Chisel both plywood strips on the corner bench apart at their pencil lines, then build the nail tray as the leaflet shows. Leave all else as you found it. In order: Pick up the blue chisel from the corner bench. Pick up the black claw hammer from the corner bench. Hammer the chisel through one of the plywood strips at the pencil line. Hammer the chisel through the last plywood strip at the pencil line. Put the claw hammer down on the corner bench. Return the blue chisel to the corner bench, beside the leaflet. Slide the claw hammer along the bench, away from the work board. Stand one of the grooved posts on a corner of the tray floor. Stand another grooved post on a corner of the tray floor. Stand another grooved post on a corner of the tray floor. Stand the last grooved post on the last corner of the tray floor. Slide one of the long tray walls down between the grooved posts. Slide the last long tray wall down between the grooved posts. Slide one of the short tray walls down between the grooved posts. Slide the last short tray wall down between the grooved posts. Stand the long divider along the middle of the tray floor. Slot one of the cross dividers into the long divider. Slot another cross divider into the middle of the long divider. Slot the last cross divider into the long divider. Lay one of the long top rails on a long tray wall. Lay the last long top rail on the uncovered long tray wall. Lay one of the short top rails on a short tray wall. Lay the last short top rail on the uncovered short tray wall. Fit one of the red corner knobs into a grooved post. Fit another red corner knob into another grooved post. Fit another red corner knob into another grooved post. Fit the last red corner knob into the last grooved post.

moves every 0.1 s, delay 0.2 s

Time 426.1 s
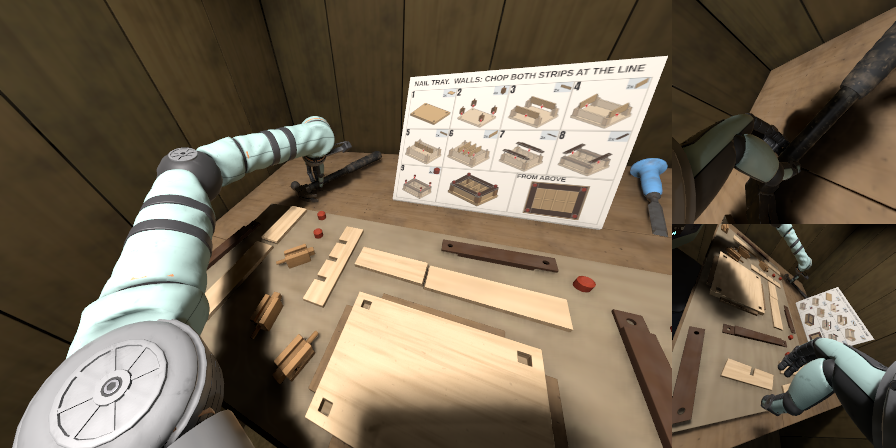C540 R609555218500600500461500592038t513514605i517565605m503565605e602546136 L473595406500600500554500416014t513473604i518447605m504446605e436540330 E540530

L507495494500485500500
L507496494500485500500
L508497494500486500500
L508497494500486500500
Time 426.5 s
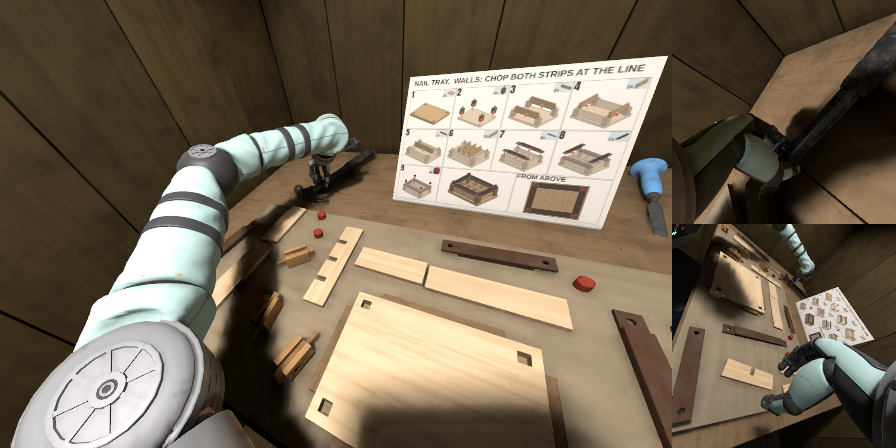C540 R609555218500600500461500592038t513514605i517565605m503565605e602546136 L476595404500600500571500430014t513473604i518447605m504446605e444541332 E540530

L507497493500485501500
L507498493500486501500
L506499494500487500500
L504498496500491500500
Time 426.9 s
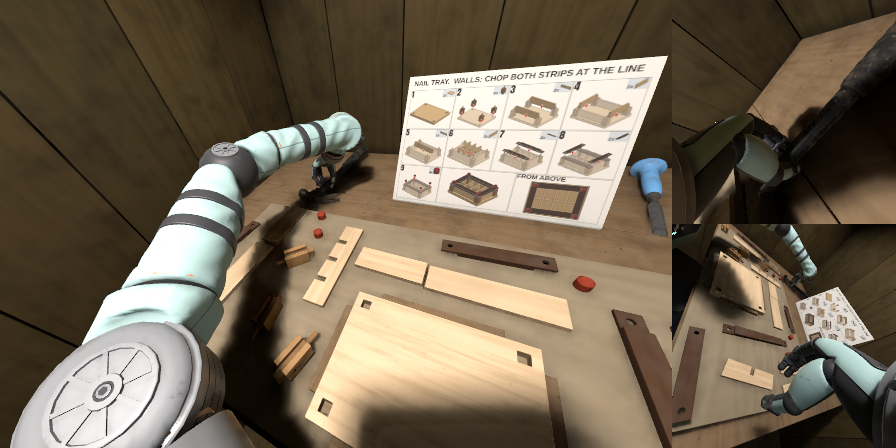C540 R609555218500600500461500592038t513514605i517565605m503565605e602546136 L480596402500600500585500447014t513473604i518447605m504446605e452542332 E540530

L502497497500494500500
hold
hold
L499496498
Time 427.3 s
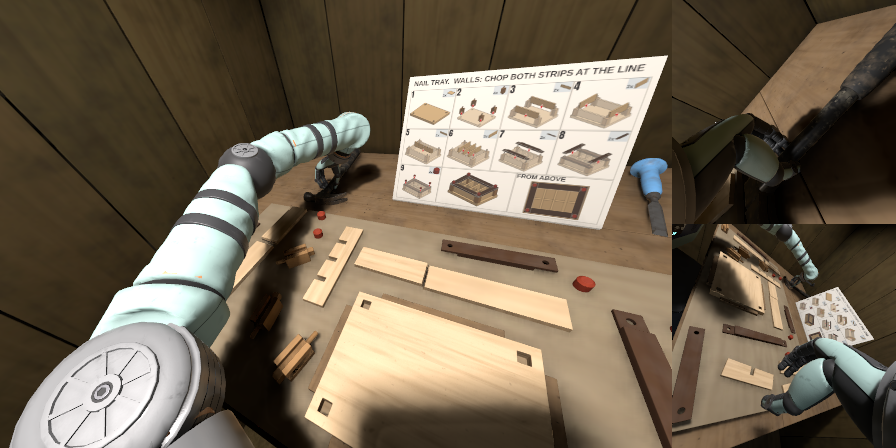C540 R609555218500600500461500592038t513514605i517565605m503565605e602546136 L482596401500600499591500459014t513473604i518447605m504446605e456543332 E540530

hold
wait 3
L499497497
hold
Lt504475489m500511495
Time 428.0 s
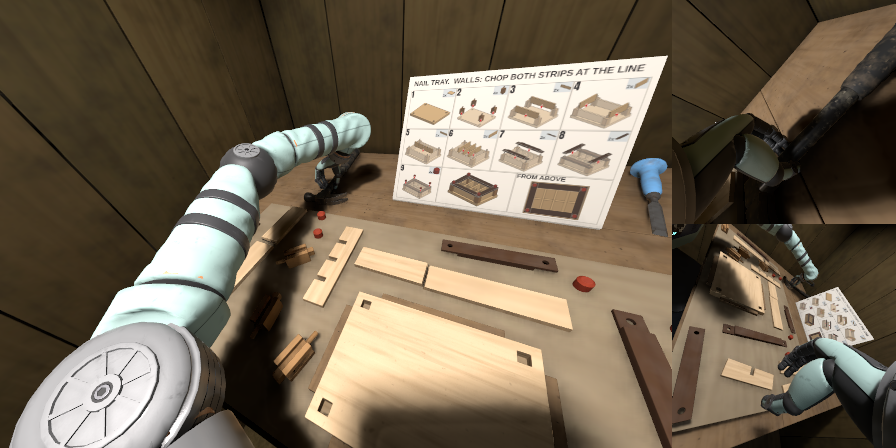C540 R609555218500600500461500592038t513514605i517565605m503565605e602546136 L482597401500600499591500459014t513473604i518447605m504446605e456543332 E540530

hold
hold
L499498498t501487496i499510497m500505498
Lt499500500i500501500m500499500
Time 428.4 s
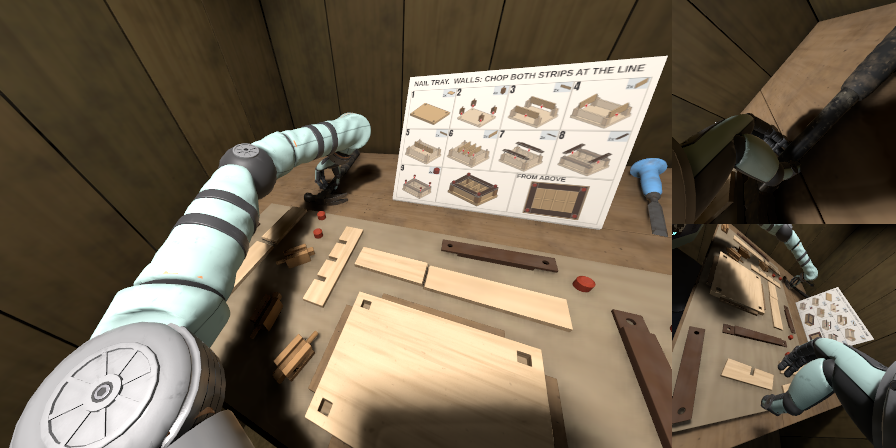C540 R609555218500600500461500592038t513514605i517565605m503565605e602546136 L482597401500600499591500459014t514473604i518447605m503446605e456543332 E540530

Lt499501500i500499500m500498500
Lt499501500i500498500m500498500
Lt499501499i500498499m500498500
Lt499502499i500498499m500497500
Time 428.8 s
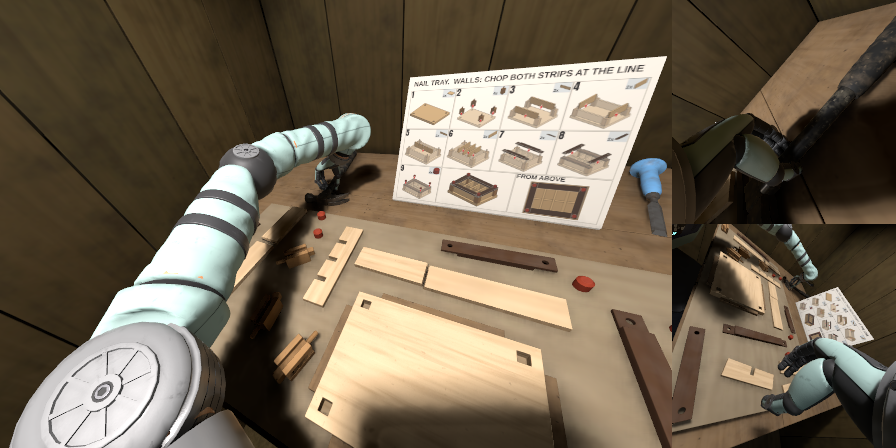C540 R609555218500600500461500592038t513514605i517565605m503565605e602547136 L482597401500600499591500459019t514476604i518444605m503444605e456543333 E540530

Lt499509500i500491500m500492500
Lt499511500i500490500m500491500
Li500493500
Lt500505500i500497500
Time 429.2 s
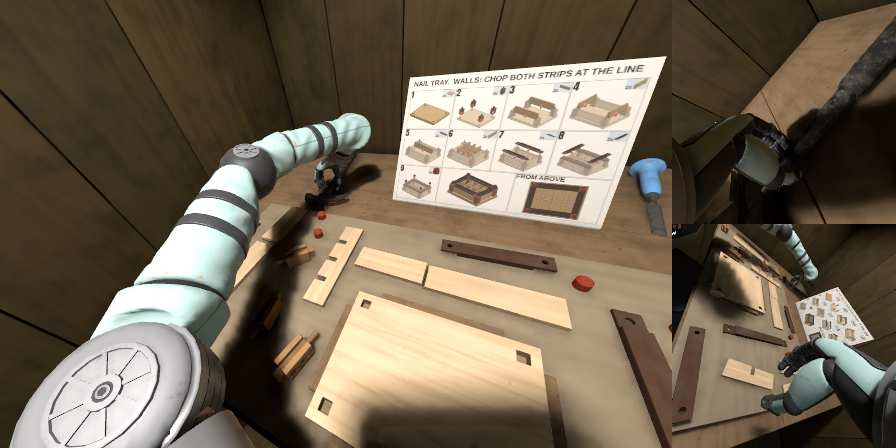C540 R609555218500600500461500592038t513514605i517565605m503565605e602546137 L482597401500600499591500459033t513482604i518437605m503438605e456543333 E540530

hold
hold
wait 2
L499495499
L499490499
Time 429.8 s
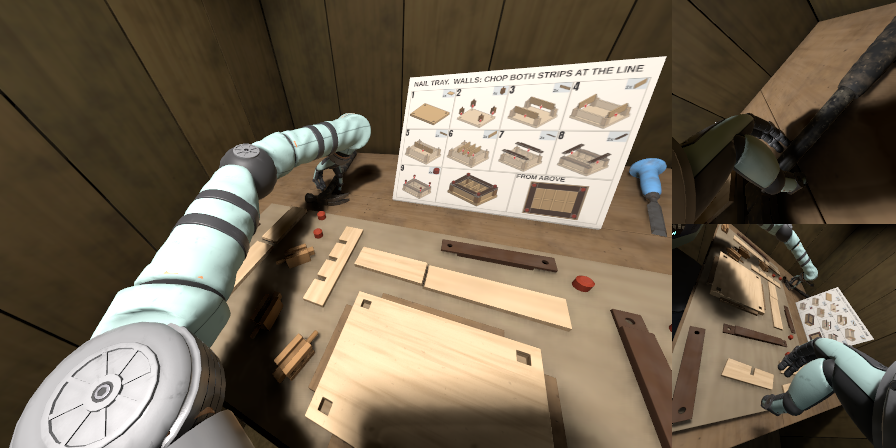C540 R609555218500600500461500592038t513514605i517565605m503565605e602546137 L482597401500600499591500459041t513488604i518434605m503434605e456543333 E540530

L499484498500501500500
L499477497499502499500e500488498
L498476496496505498500
L498481494493509496500
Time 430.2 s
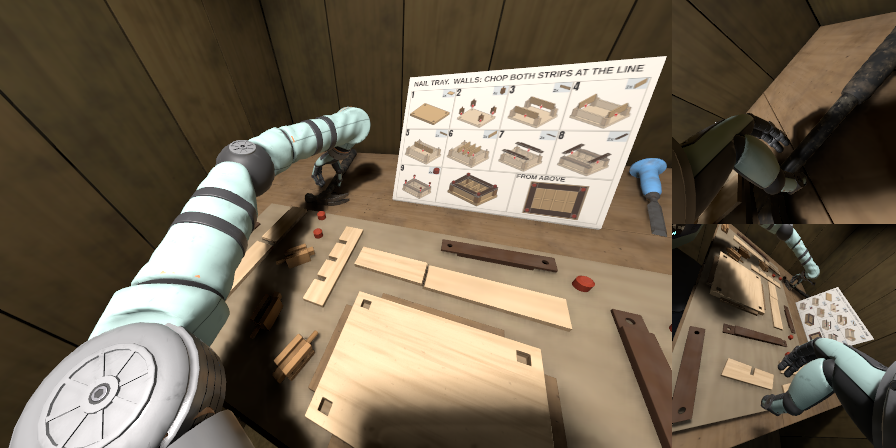C540 R609555218500600500461500592038t513514605i517565605m503565605e602546136 L482590401501600499590499457041t513488604i518434605m503434605e455540332 E540530

L497487493491512495500
L496492493489513495500
L496493492488513494500
L497493492489514494500
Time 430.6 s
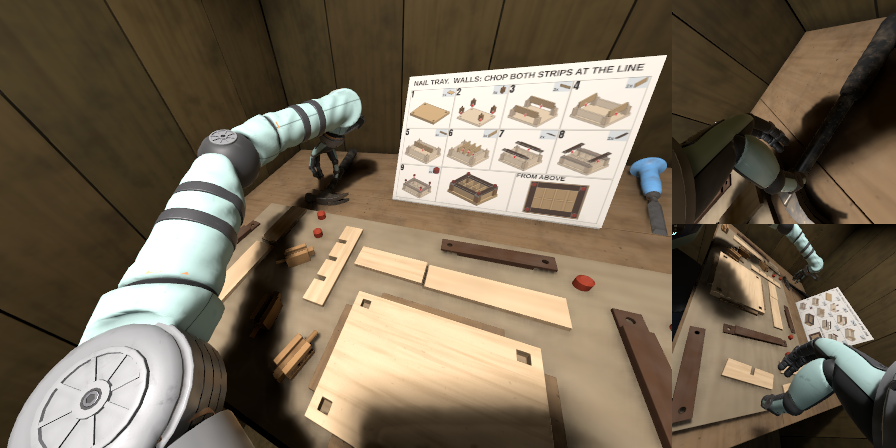C540 R609555218500600500461500592038t513514605i517565605m503565605e602546137 L481585398505599485582487444041t513488604i518434605m503434605e450536332 E540530

L497493492489514494500
L497493492489514494500
L498493492489514494500
L498493492489514494500
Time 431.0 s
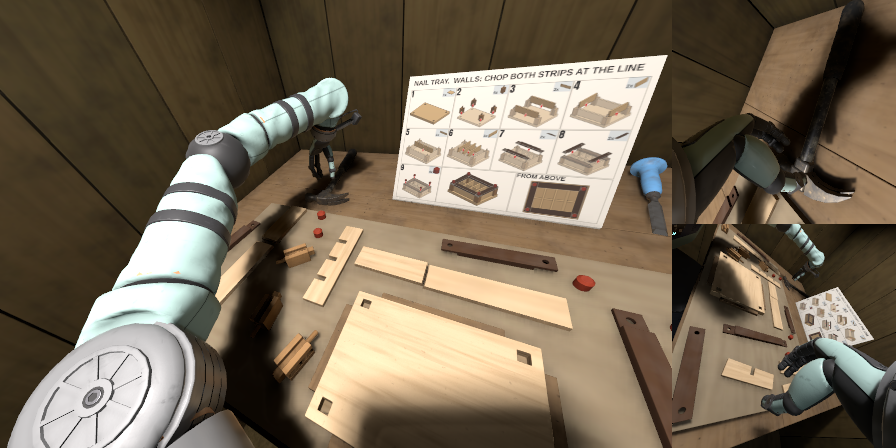C540 R609555218500600500461500592038t513514605i517565605m503565605e602546137 L480582394509594467566470432041t513488604i518434605m503434605e447536331 E540530

L497493491489514494500
L498494491490514494500
L498493491491514494500
L497493491493515493500
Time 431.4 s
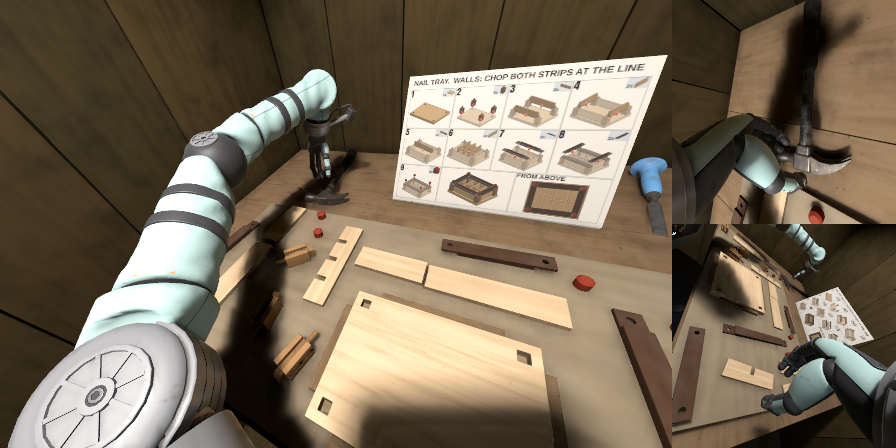C540 R609555218500600500461500592038t513514605i517565605m503565605e602546137 L479579390508586450547453425041t513488604i518434605m503434605e446536331 E540530

L497493491495516492500
L497492490496516491500
L498492490496516491500
L498493490496516491500
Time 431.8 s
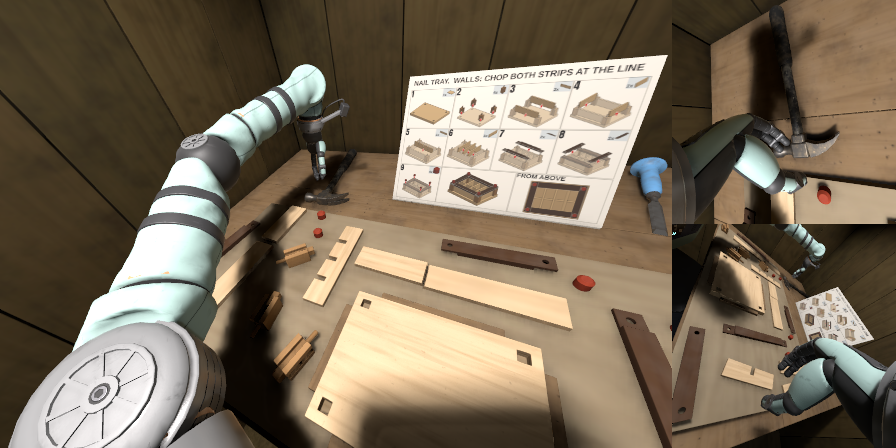C540 R609555218500600500461500592038t513514605i517565605m503565605e602546137 L478577386504581442522442422041t513488604i518434605m503434605e441537331 E540530

L498493490496515491500
L498493490496516491500
L497492490496516492500
L498492490495516492500
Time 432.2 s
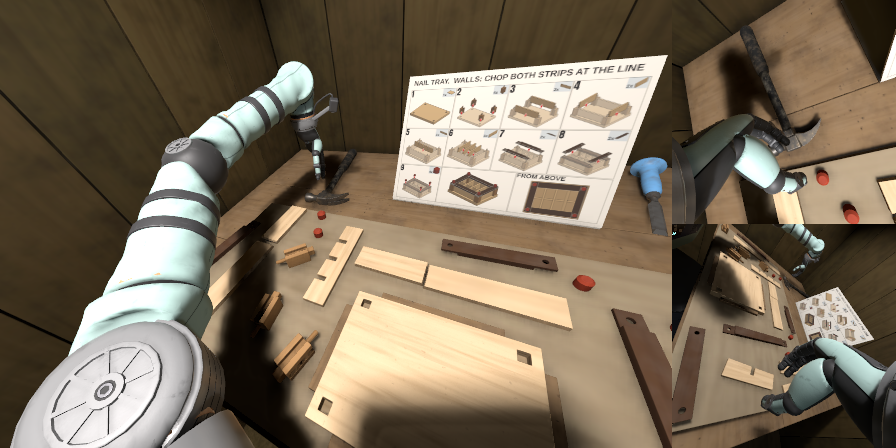C540 R609555218500600500461500592038t513514605i517565605m503565605e602546137 L478574382500577437495437423041t513488604i518434605m503434605e437537330 E540530

L498492490496516491500
L498493490498516491500
L498492489499516491500
L498492489501516491500
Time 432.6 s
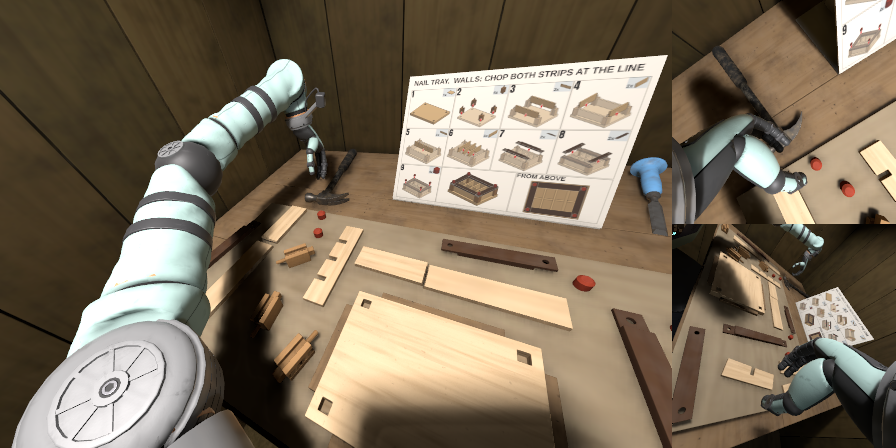C540 R609555218500600500461500592038t513514605i517565605m503565605e602546137 L477571378493574434468435431041t513488604i518434605m503434605e434538330 E540530

L498492489503515491500
L498492489503515491500
L498491489503516491500
L498492489503516491500
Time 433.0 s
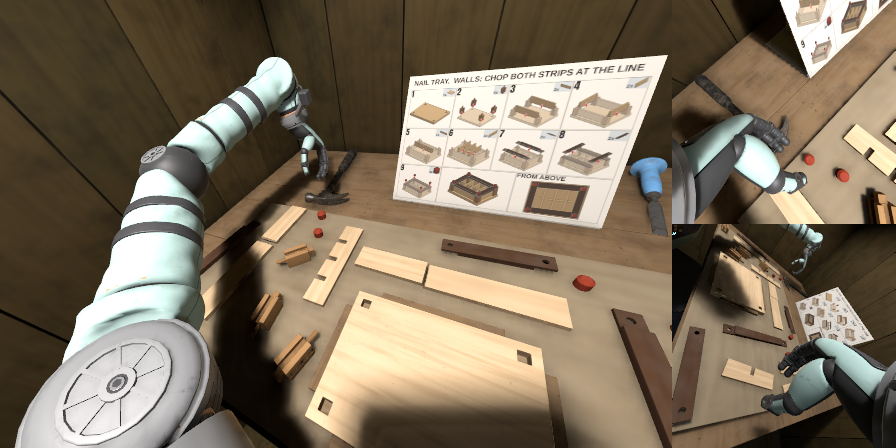C540 R609555218500600500461500592038t513514605i517565605m503565605e603546137 L476568373487579440441445441041t513488604i518434605m503434605e428538328 E540530

L498492489503516491500
L497492489504516491500
L497492489504515491500
L497491489503515491500
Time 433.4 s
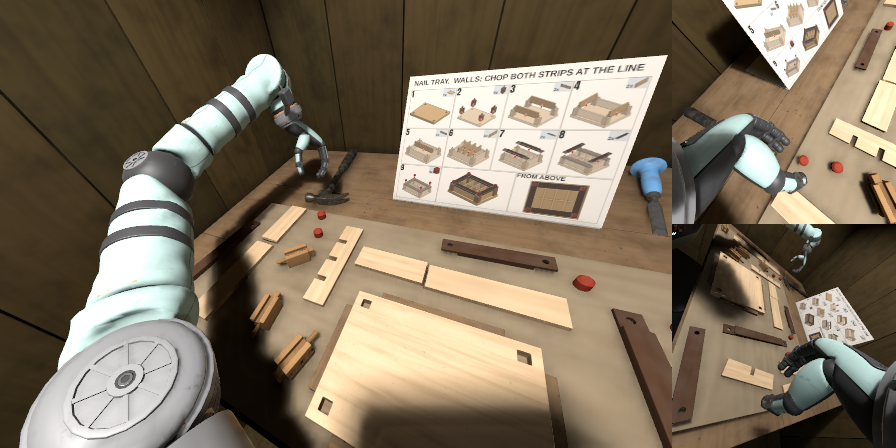C540 R609555218500600500461500592038t513514605i517565605m503565605e602546137 L475566370484583447424456453041t513488604i518434605m503434605e423538326 E540530

L498491489504516491500
L498492489505516492500
L498492489506515492500
L497492489508514493500
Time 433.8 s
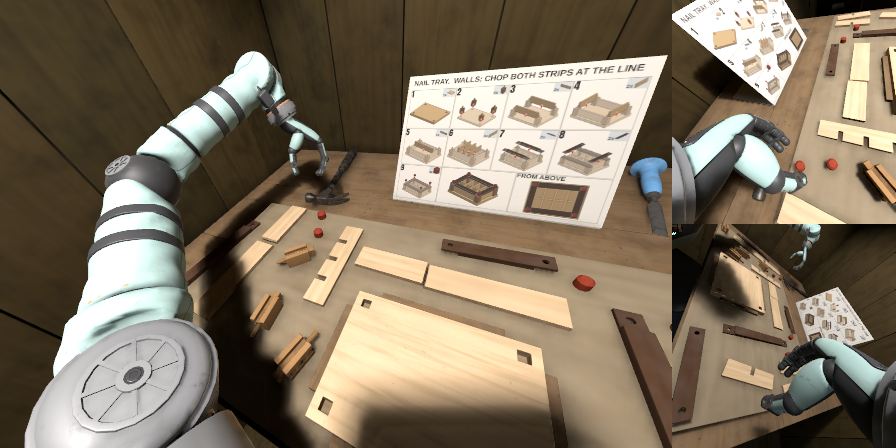C540 R609555218500600500461500592038t513514605i517565605m503565605e603546137 L475563366484589457409469471041t513488604i518434605m503434605e418538324 E540530

L497492488509514493500
L497492488509515493500
L497492489508515493500
L497492489508514493500e491501494
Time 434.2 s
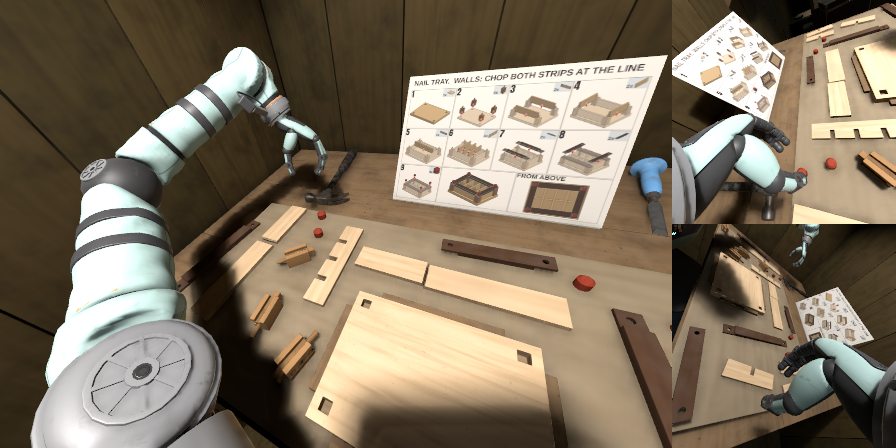C540 R609555218500600500461500592038t513514605i517565605m503565605e603546137 L474560361486596475402484492041t513488604i518434605m503434605e412536320 E540530

L497492489509514493500e492509497
L497492489509515493500e493516499
L497493489508515493500e495515500
L496493489508514493500e496516501
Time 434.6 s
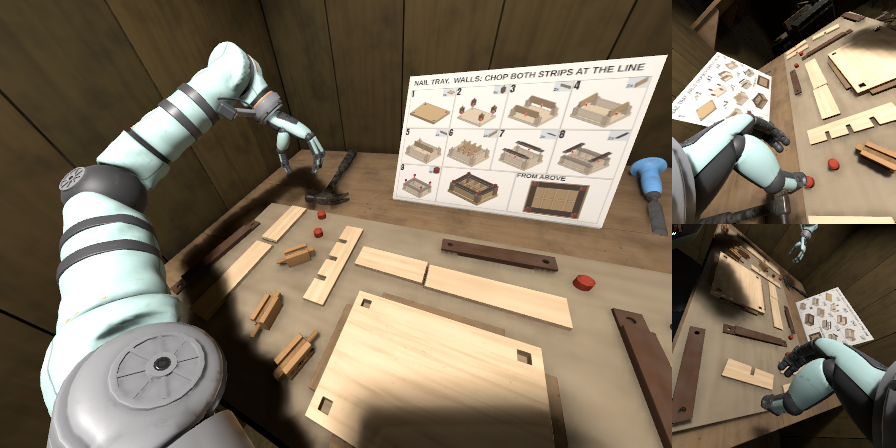C540 R609555218500600500461500592038t513514605i517565605m503565605e603546137 L473557357493599491401494513041t513488604i518434605m503434605e408539318 E540530

L497494491507511494500e498519503
L497495494504507496500e500514503
L498497495502505498500e501508502
hold
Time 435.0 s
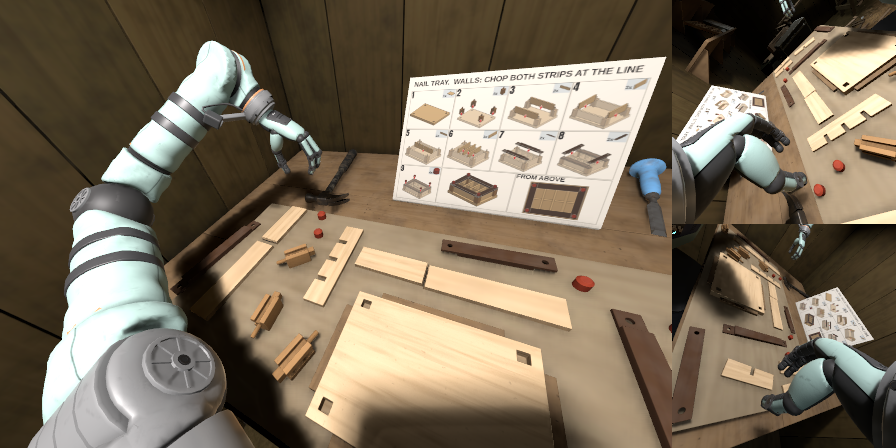C540 R609555218500600500461500592038t513514605i517565605m503565605e603546137 L473555355500600500404500527041t513488604i518434605m503434605e406545318 E540530

hold
hold
hold
R499495498 L498496498
R498488497e499489499 L498488498e499487498
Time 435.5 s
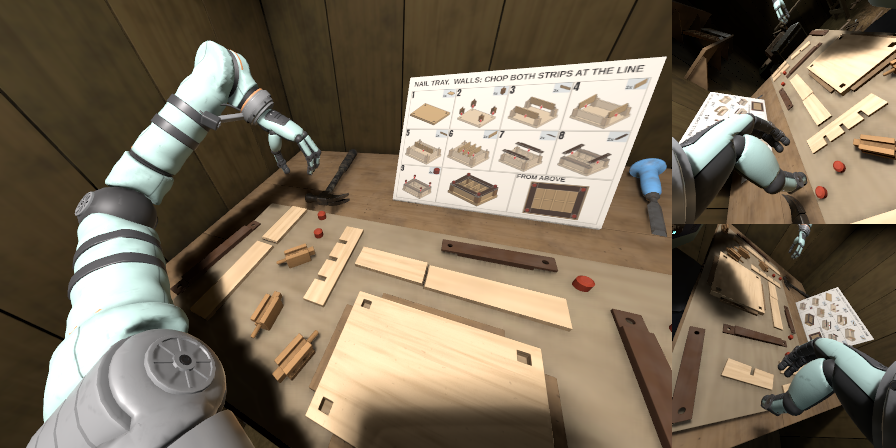C540 R609555218500600500461500592038t513514605i517565605m503565605e603546137 L472555354500600500404500528041t513488604i518434605m503434605e406545318 E540530

R498480497501500499500e497477497 L498479497501500500500e498475495
R498474497e495466495 L497473496e499471496
R498473497e495464497 L498473497e502474499
R499473499e495463498 L500473500e504476500
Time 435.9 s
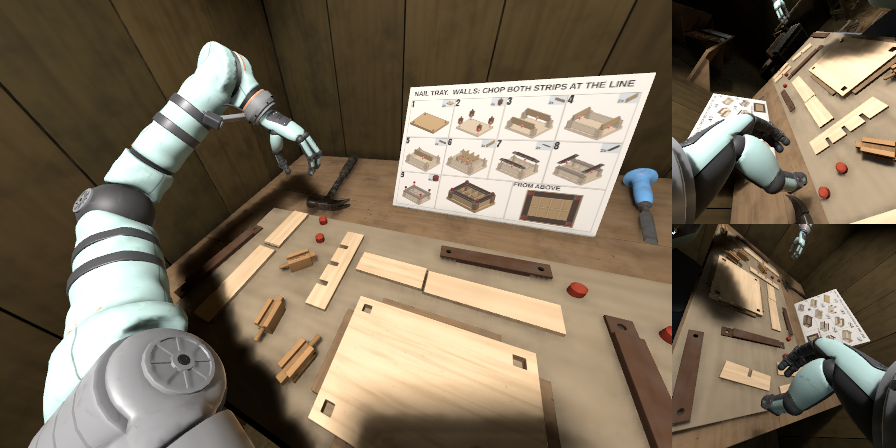C539 R612556221501600501462500592038t513514605i517565605m503565605e604547139 L475556358500600501404500528041t513488604i518434605m503434605e409545320 E540530

R501477501e495465498 L501478502e504479500
R502484502e496470498 L502485501e502483500
R501492501500500501500e498481499 L501492501e501488499
R500498499e499493499 L500498500500500500500
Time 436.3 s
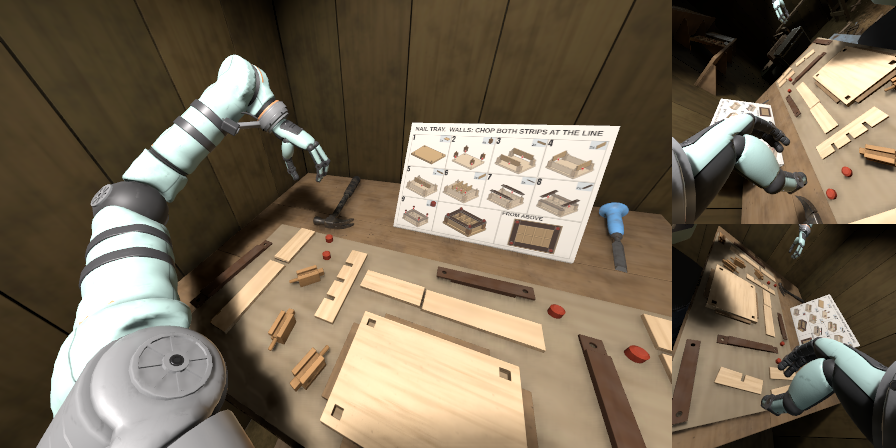C537 R617558226501600500462500593038t513514605i517565605m503565605e606544143 L481558363500600501404500529041t513488604i518434605m503434605e415547325 E540530

R500500499500500500500e501501501
hold
hold
hold
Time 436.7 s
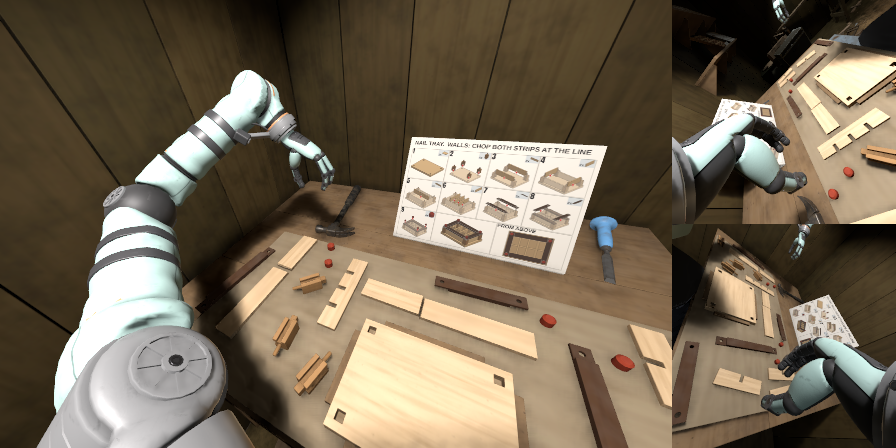C536 R618561227500600500462500593038t513514605i517565605m503565605e607544144 L482561365500600501404500529041t513488604i518434605m503434605e416548327 E540530

B496499502
B486497509
B472494519
B460492527
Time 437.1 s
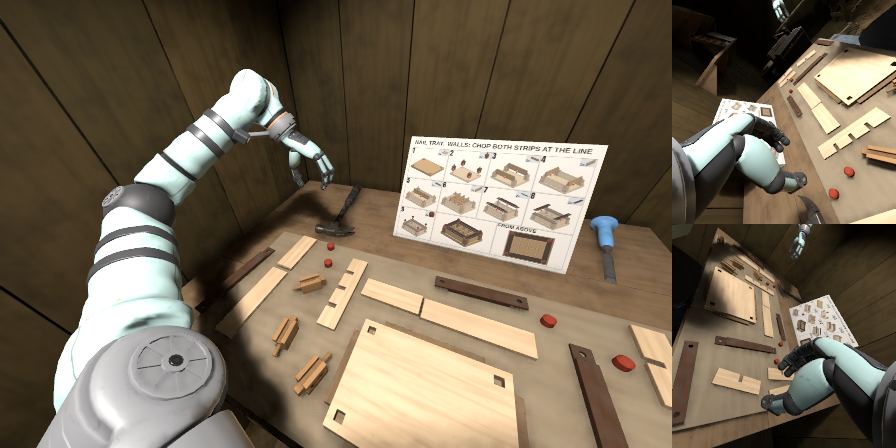C536 R617560227500600500462500593038t513514605i517565605m503565605e606544142 L481561364500600500404500529041t513488604i518434605m503434605e413547323 E540530

B451489533
B444487537
B441487539
B443488538
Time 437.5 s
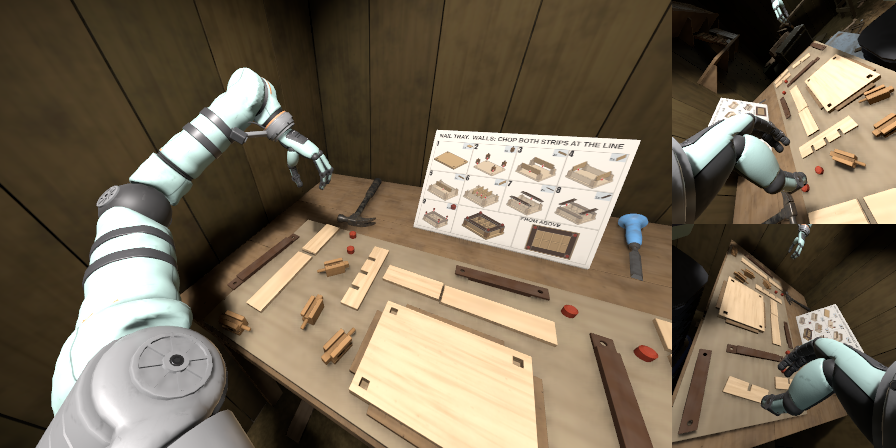C536 R617560227500600500462500593038t513514605i517565605m503565605e606545141 L481560364500600501404500529041t513488604i518434605m503434605e411547321 E540530

B448488535
B457490530
B468493522
B481496513
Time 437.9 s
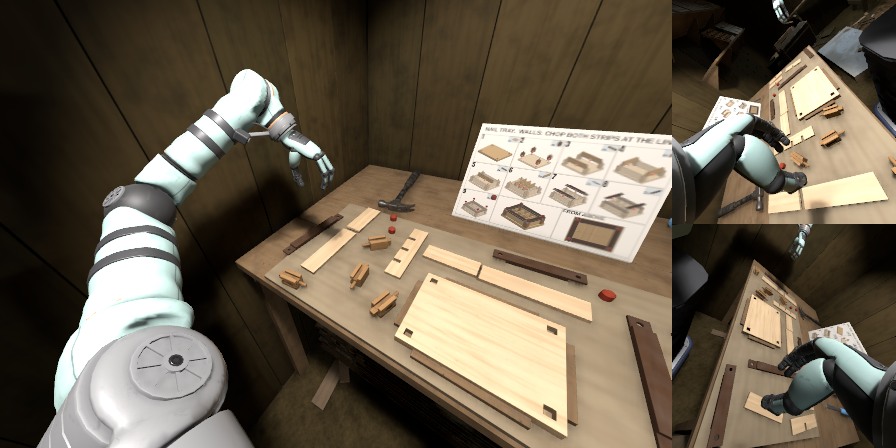C536 R618560228500600500462500593038t513514605i517565605m503565605e607544144 L482560365500600501404500529041t513488604i518434605m503434605e415548325 E540530

hold
hold
hold
hold
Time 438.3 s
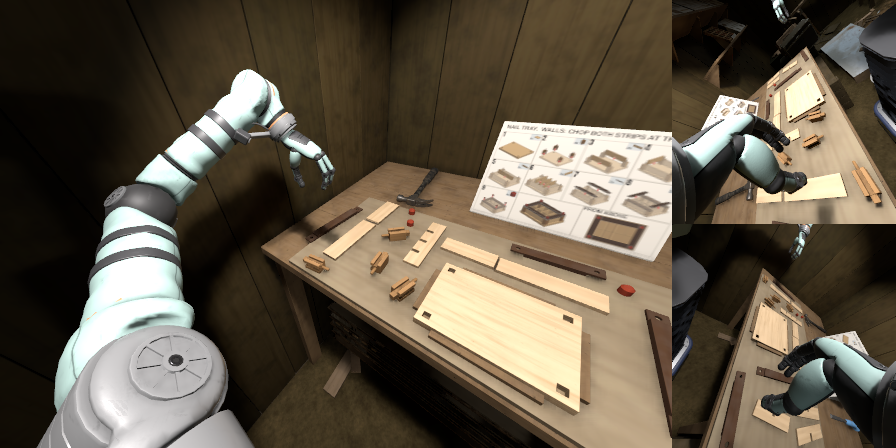C536 R618560228500600501462500593038t513514605i517565605m503565605e607544145 L482560365500600501404500529041t513488604i518434605m503434605e417548328 E540530

hold
hold
hold
hold
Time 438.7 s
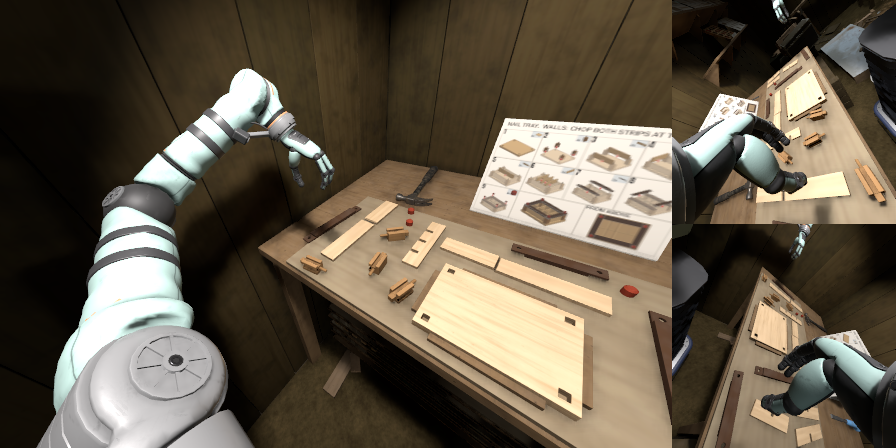C536 R618560227500600500462500593038t513514605i517565605m503565605e607545144 L482560365500600501404500529041t513488604i518434605m503434605e415547326 E540530

hold
hold
E495502
E474508
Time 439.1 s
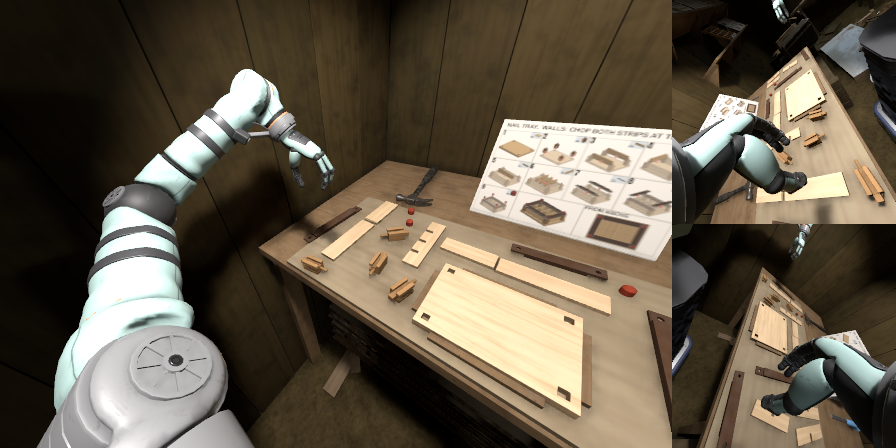C536 R618560227500600500462500593038t513514605i517565605m503565605e606544143 L482560365500600501404500529041t513488604i518434605m503434605e415547326 E540530

E442517
E410527
E389534
E386535
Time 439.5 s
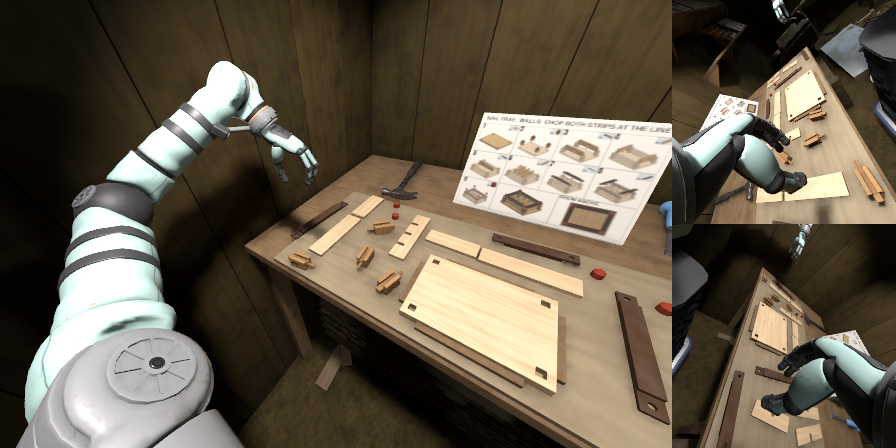C539 R616559244500600500449500586038t513514605i517565605m503565605e617543160 L462559361500600501401500515041t513488604i518434605m503434605e402546314 E532533

E401530
E433520
hold
hold
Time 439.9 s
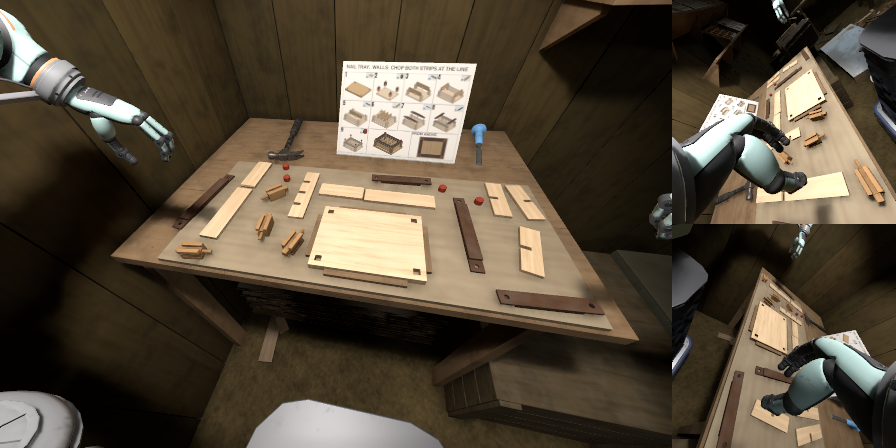C549 R595555295500600500416500555038t513514605i517565605m503565605e633539220 L405555331499600501405500469041t513488604i518434605m503434605e372542262 E505541

hold
hold
hold
hold
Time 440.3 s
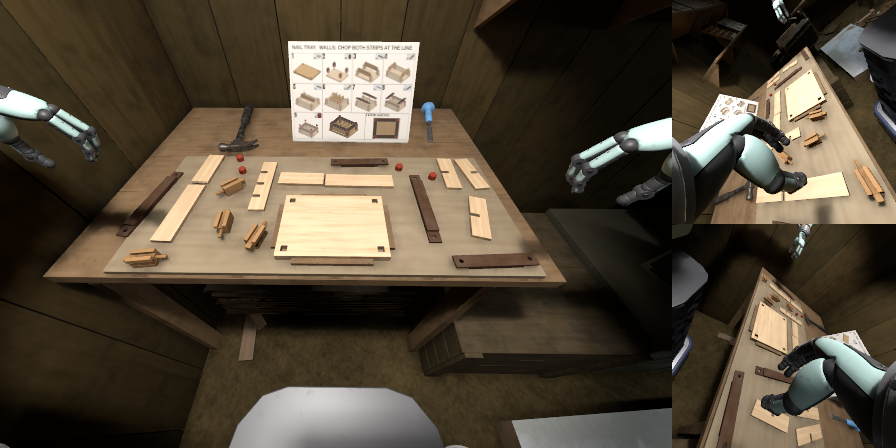C550 R589554303500600500412500548038t513514605i517565605m503565605e633538231 L397554323499600501407500462041t513488604i518434605m503434605e370541252 E501542

L503503499502501501500t500501500i500499500m500498500
L508509500505502501500t500502500i500497500m500497500
L514517502509503501500
L519525504512505503500
L522530505514506503500
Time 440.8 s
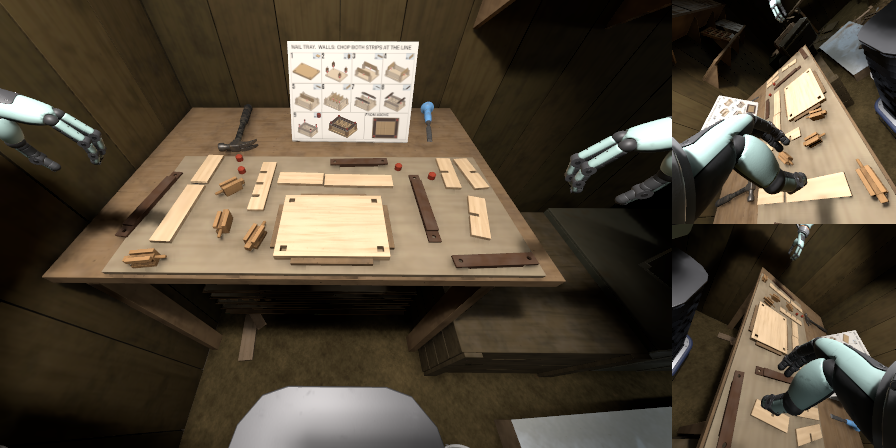C550 R589554303500600500412500548038t513514605i517565605m503565605e633538231 L399557324498600506407500464044t513489604i518432605m503432605e369544250 E501542

L524532505515506503500
L525533505516506503500
L525533505516506503500
L525532505516507504500
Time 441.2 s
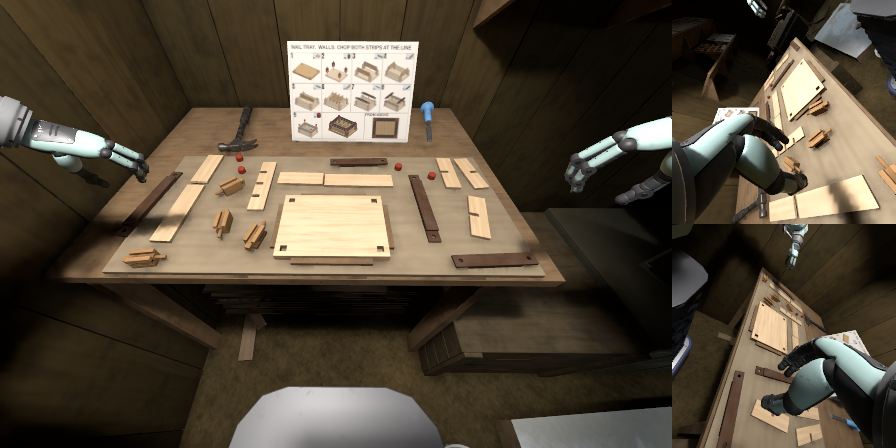C550 R589554303500600500412500548038t513514605i517565605m503565605e633538231 L409571328495596527404502473045t513489604i518431605m503432605e368556247 E501542

L525533505516507504500e508545500
L524534505516506503500
L524533505516506503500
L523531505515506503500
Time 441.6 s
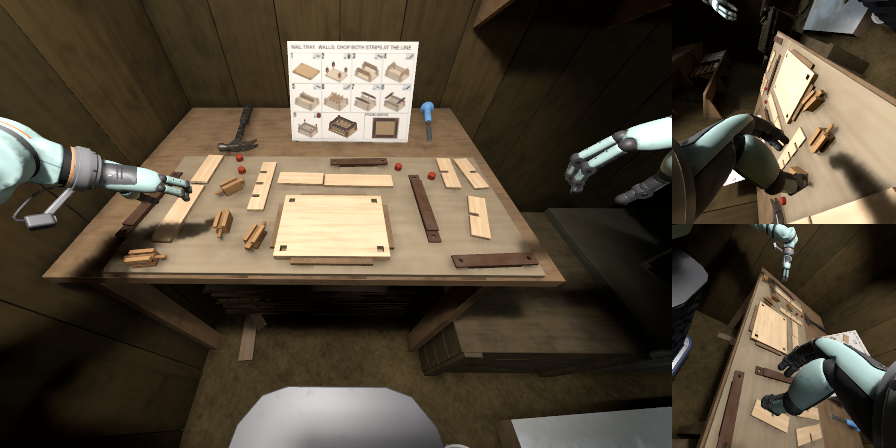C550 R589554303500600500412500548038t513514605i517565605m503565605e633538231 L420587331494586550401502483045t513489604i518431605m503432605e370574246 E501542

L521528505514506503500
L516520503510504503500
L510512501506502502500
L504506500
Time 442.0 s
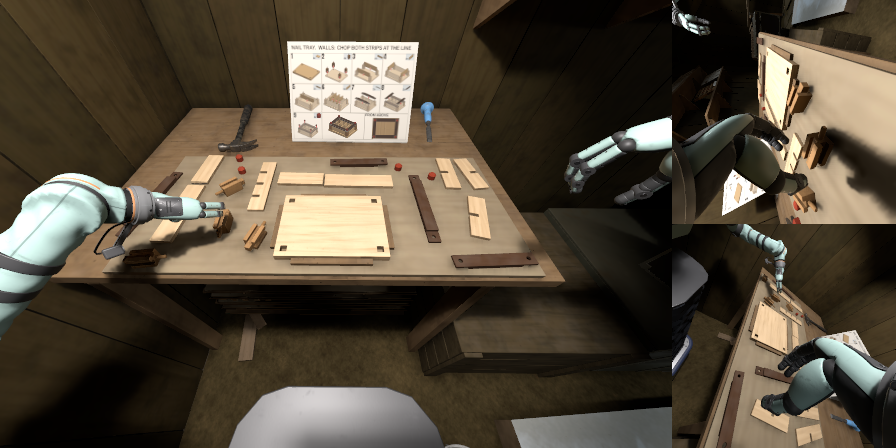C550 R589554303500600500412500548038t513514605i517565605m503565605e633538231 L430600334495573568400501492045t513489604i518431605m503432605e377590244 E501542

hold
hold
L500498499
hold
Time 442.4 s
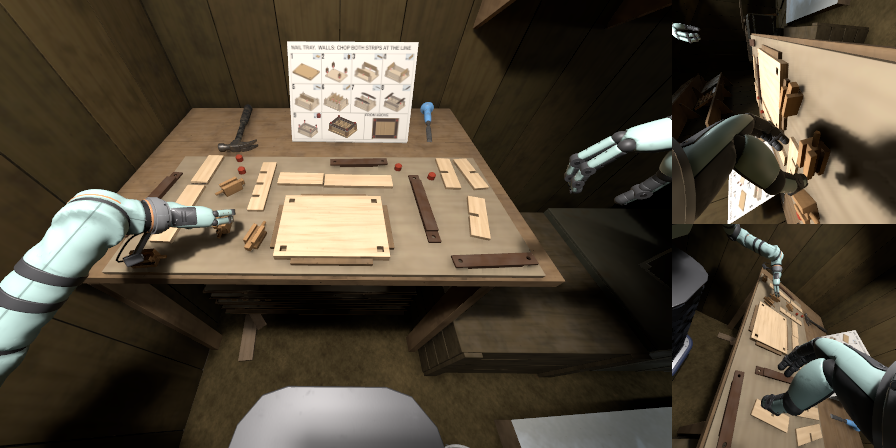C550 R589554303500600500412500548038t513514605i517565605m503565605e633538231 L431602335495571570400500493045t513489604i518431605m503432605e378592244 E501542

hold
hold
hold
L499499499
hold
L499499500
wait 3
L499509498501500500500
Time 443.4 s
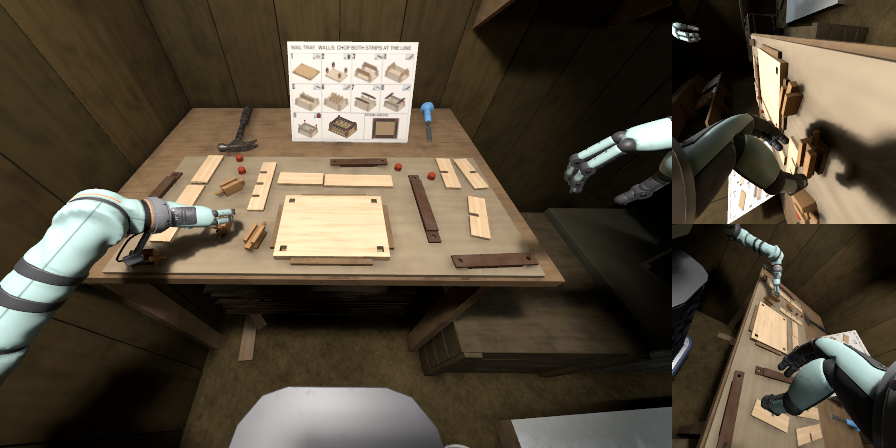C550 R589555303500600500412500548038t513514605i517565605m503565605e633538231 L431602335495571570400500493045t513489604i518431605m503432605e378592244 E501542

L499519498
L500519499e509516494
L500514499
L500507499500501499500
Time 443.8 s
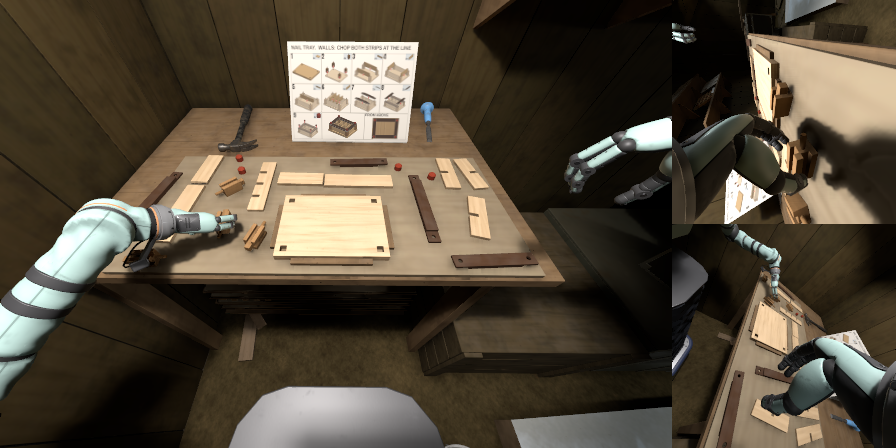C550 R589554303500600500412500548038t513514605i517565605m503565605e633538231 L431609335495570571400500493045t513489604i518431605m503432605e380596242 E501542

hold
L500499499500500500500
hold
hold
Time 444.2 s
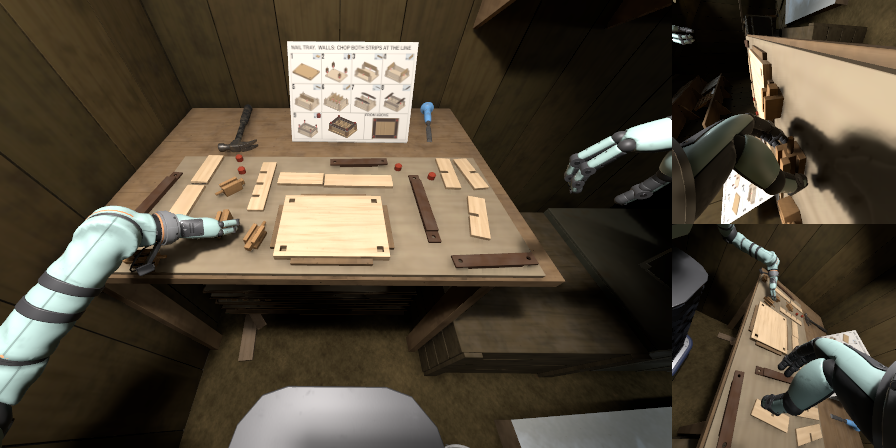C550 R589554303500600500412500548038t513514605i517565605m503565605e633538231 L431611335496570571400501494045t513489604i518431605m503432605e381598241 E501542

Lt500497500i500503500m500503500
Lt500494500i500505500m500505500
Li500505500
Li500505500m500505500
Lt500497500i500504500m500505500
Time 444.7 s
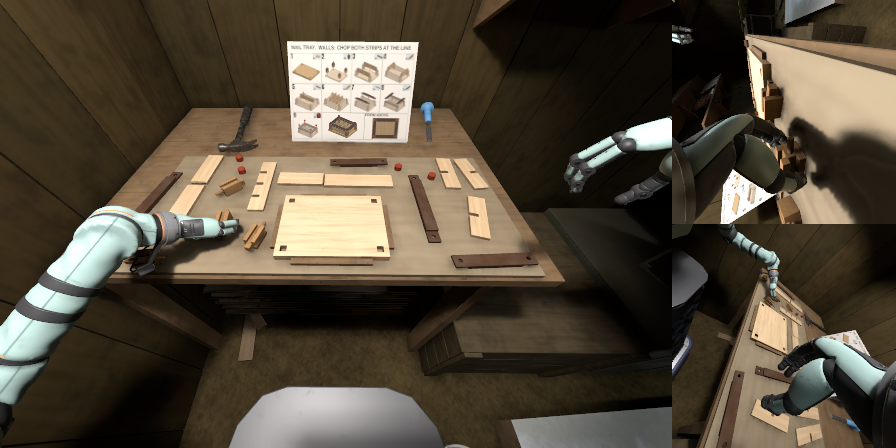C550 R589554303500600500412500548038t513514605i517565605m503565605e633538231 L431611335496570571400501494036t513485604i518436605m503436605e381598241 E501542

Lt500497500i500504500m500505500
Lt500497500i500504500m500505500
Lt500497500i500504500m500505500
Lt500497500i500504500m500505500
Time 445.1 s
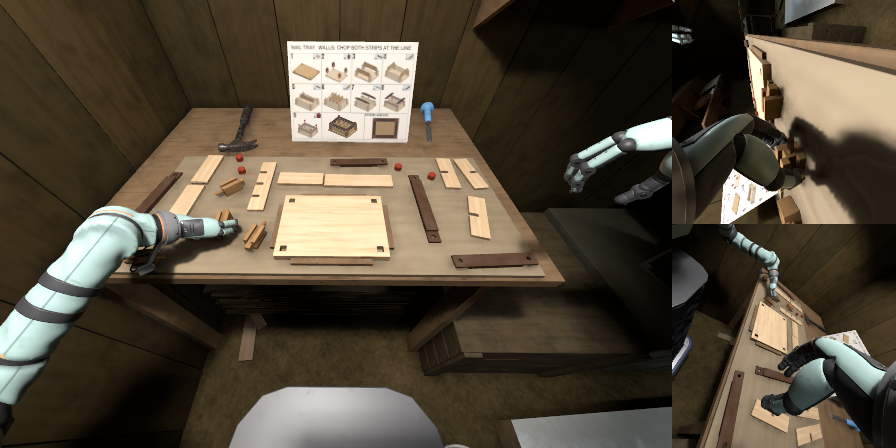C550 R589554303500600500412500548038t513514605i517565605m503565605e633538231 L431611335496570571400501494028t513482604i518441605m503442605e381598241 E501542

Lt500497500i500504500m501500500
Lt500502500i500504500m500499500
Lt500499500i500501500m500501500
Lt501494499i500502499m500504499
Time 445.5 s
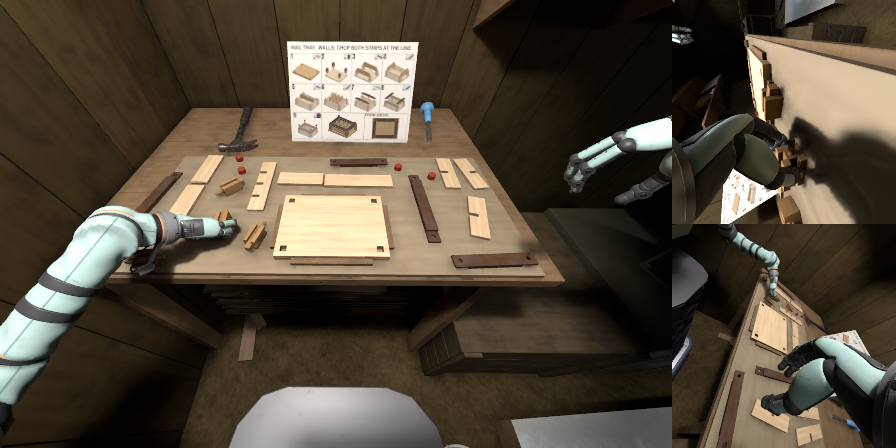C550 R589555303500600500412500548038t513514605i517565605m503565605e633538231 L431611335496570571400501494026t513481604i518443605m504443605e381598241 E501542

Lt501489498i500504499m500505499
Lt501488498i500505499
Li500506499m500504499
Li500507498m500505498
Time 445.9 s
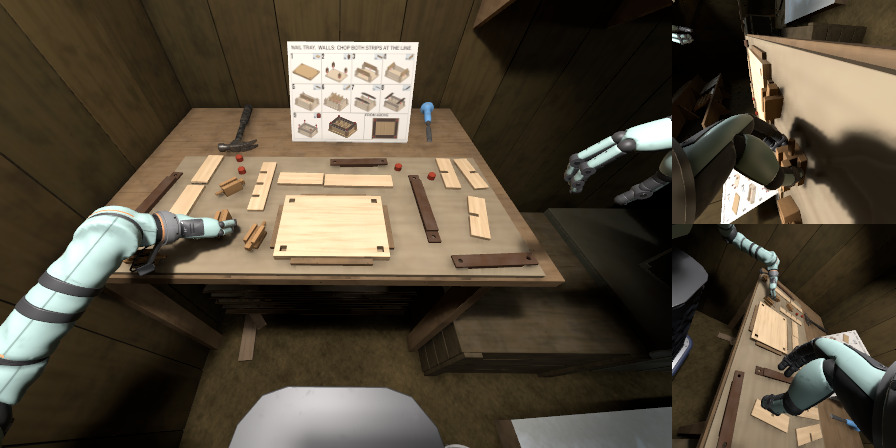C550 R589554303500600500412500548038t513514605i517565605m503565605e633538231 L431611335496570571400501494023t512479604i518444605m503444605e381598241 E501542

L500498499m500506498
L500492499t502492498i500506498m500505498
L500484499t502494499i499504499m500504499
L505476498497500500500
